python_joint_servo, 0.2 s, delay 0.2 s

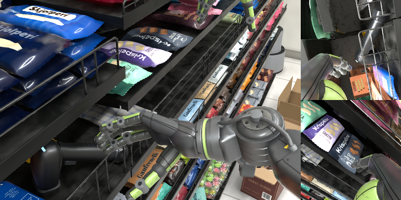R joints 146 14 -84 85 -73 101 -106, 360 10 1312, 0 0 -100, 100 0 0, 96, tips 15 -12 123, 21 106 124, 4 106 125, -13 107 122, -28 104 102. L joints 37 124 -13 140 60 -48 11, 394 405 1192, 55 69 -47, -81 57 -12, 88, tips 15 5 124, 21 -98 125, 4 -98 125, -12 -99 122, -28 -99 105. Torso joints 380. Camera 171 727 1581, 39 -74 -55, -88 -47 0
right.servo_j([2.542, 0.242, -1.472, 1.480, -1.266, 1.770, -1.855])
right.gripper.move(0.096)
right.move_thumb(0.015, -0.012, 0.123)
right.move_index(0.021, 0.106, 0.124)
right.move_middle(0.004, 0.106, 0.125)
right.move_ring(-0.013, 0.107, 0.122)
right.move_little(-0.028, 0.104, 0.102)
left.servo_j([0.645, 2.159, -0.221, 2.436, 1.043, -0.830, 0.185])
left.gripper.move(0.088)
left.move_thumb(0.015, 0.005, 0.124)
left.move_index(0.021, -0.098, 0.125)
left.move_middle(0.004, -0.098, 0.125)
left.move_ring(-0.012, -0.099, 0.122)
left.move_little(-0.028, -0.099, 0.105)
torso.move(0.380)

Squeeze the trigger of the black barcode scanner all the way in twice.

left.servo_j([0.640, 2.156, -0.221, 2.433, 1.038, -0.832, 0.188])
left.gripper.move(0.089)
left.move_index(0.021, -0.099, 0.125)
left.move_middle(0.004, -0.098, 0.126)
left.move_ring(-0.013, -0.099, 0.122)
left.move_little(-0.028, -0.100, 0.105)
